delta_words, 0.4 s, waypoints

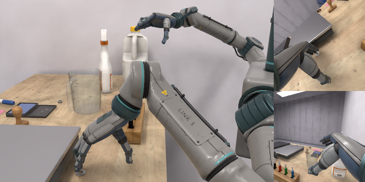R 56 112 1091, -43 60 -67, -85 -52 7, 93, tips 15 -10 122, 21 103 119, 4 105 123, -13 105 119, -28 101 98. L -78 352 576, 7 100 1, 100 -7 1, 93, tips 15 10 122, 21 -103 119, 4 -105 123, -13 -106 119, -28 -102 98. Camera 381, 0 30 95, 100 0 0

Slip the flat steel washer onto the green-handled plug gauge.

R right 0 L down 9
